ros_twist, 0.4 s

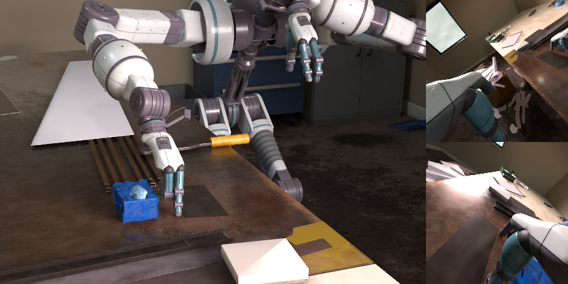R 860 -561 796, 1 0 -100, 100 -4 1, 84, tips 21 -15 152, 22 125 154, 8 54 93. L 595 -79 1034, 0 0 -100, -100 0 0, 119, tips 21 14 152, 30 -130 154, 6 -130 154. Camera 2445 -1016 1469, -90 32 -30, 34 94 0

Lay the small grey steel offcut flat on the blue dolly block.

right_twist: {linear: {x: 0.001, y: 0.000, z: -0.002}, angular: {x: 0.00, y: 0.00, z: 0.00}}
right_gripper: {position: 0.086}
right_thumb: {thumb_x: 0.000, thumb_y: 0.002, thumb_z: 0.001}
right_index: {index_x: -0.001, index_y: 0.007, index_z: -0.001}
right_middle: {middle_x: 0.000, middle_y: 0.000, middle_z: 0.000}
left_twist: {linear: {x: 0.000, y: 0.000, z: 0.000}, angular: {x: 0.00, y: 0.00, z: 0.00}}
left_gripper: {position: 0.119}
left_thumb: {thumb_x: 0.000, thumb_y: 0.000, thumb_z: 0.000}
left_index: {index_x: 0.000, index_y: 0.000, index_z: 0.000}
left_middle: {middle_x: 0.000, middle_y: 0.000, middle_z: 0.000}
